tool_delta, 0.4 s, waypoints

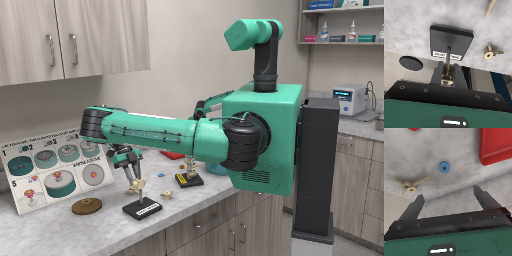R 1 593 1950, -21 82 53, -93 0 -36, 110. L -238 561 1184, 33 89 -32, 70 0 71, 22. Base. Camera 679, -1 28 96, 100 3 0

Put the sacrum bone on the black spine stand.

R500500500 L505500510500500500492 B500500500
